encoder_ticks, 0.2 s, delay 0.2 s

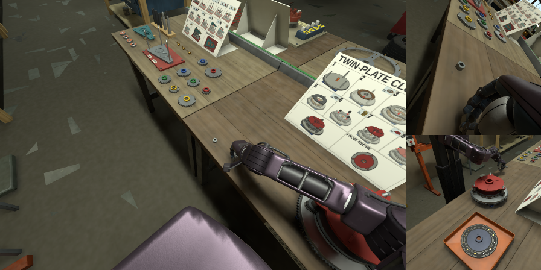R joints 70 3 -104 102 36 -58 60, 367 192 883, -1 0 -100, 57 82 -1, 10, tips 13 28 104, 20 50 105, 5 52 105, -8 35 48, -18 35 43. Torso joints 718. Base. Head 50 55. Camera 98 55 1429, 37 44 -82, 77 -64 0
2844,2081,863,3209,2453,1392,2732,10,13,28,104,20,50,105,5,52,105,-8,35,48,-18,35,43,718,0,0,2048,2617,2673

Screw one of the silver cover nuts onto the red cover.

2860,2086,875,3228,2471,1378,2729,0,13,35,102,19,46,104,5,48,103,-8,35,48,-18,35,43,718,0,0,2048,2616,2673
